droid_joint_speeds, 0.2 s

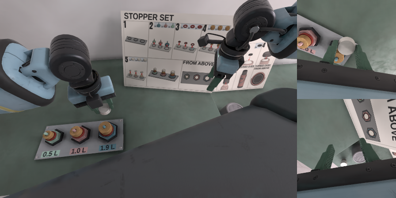R joints 134 77 -104 129 -84 90 0, 377 -349 118, 0 0 -100, 78 -63 0, 60. L joints 108 24 -81 113 85 -98 89, 416 55 92, 1 0 -100, 2 -100 0, 40. Torso joints 414. Base. Camera 175 -24 457, 51 -18 -84, -34 -94 0

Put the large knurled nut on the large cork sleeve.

[-0.03, -0.01, -0.02, -0.01, -0.02, -0.02, 0.00, 0.45, -0.02, 0.18, 0.06, 0.66, 0.12, -0.07, 0.49, 0.72, 0.008, 0.000, 0.000, 0.00]
